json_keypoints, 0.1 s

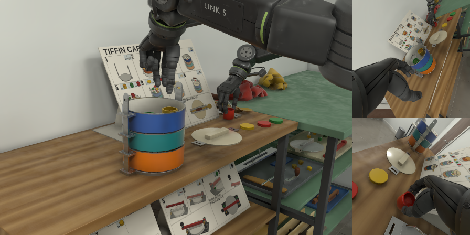R 446 -400 41, 0 0 -100, 57 82 0, 33, tips 12 16 104, 20 61 105, 5 62 105, -8 35 47, -18 35 42. L 532 231 254, 0 0 -100, -48 88 1, 46, tips 13 -10 105, 20 -69 105, 6 -69 105, -8 -34 56, -18 -33 50. Base. Camera 366 941 414, 19 -94 -29, -98 -21 3
{"right": {"points": [446.2, -399.3, 160.5, 431.1, -421.4, 40.6, 461.3, -377.6, 40.5], "thumb": [12.5, 15.8, 104.2], "index": [19.7, 61.4, 105.3], "middle": [5.3, 61.8, 105.0], "ring": [-8.0, 35.5, 47.1], "little": [-18.4, 35.4, 42.3]}, "left": {"points": [531.9, 230.4, 374.3, 515.7, 260.0, 254.5, 547.4, 202.0, 254.2], "thumb": [12.6, -10.1, 104.5], "index": [20.1, -68.6, 105.3], "middle": [5.7, -68.8, 105.1], "ring": [-8.4, -34.2, 55.6], "little": [-17.6, -33.0, 50.2]}, "base": [0.0, 0.0, 0.000]}

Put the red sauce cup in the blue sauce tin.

{"right": {"points": [446.1, -399.6, 172.8, 435.0, -415.8, 52.9, 457.1, -383.9, 52.8], "thumb": [13.1, 30.8, 101.3], "index": [18.8, 54.1, 104.1], "middle": [5.2, 54.7, 103.0], "ring": [-8.1, 35.6, 47.0], "little": [-18.2, 35.5, 42.2]}, "left": {"points": [531.8, 230.6, 374.4, 515.6, 260.1, 254.6, 547.3, 202.1, 254.2], "thumb": [12.5, -10.3, 104.5], "index": [20.1, -68.8, 105.3], "little": [-17.4, -33.1, 50.3]}, "base": [0.0, -0.1, 0.000]}
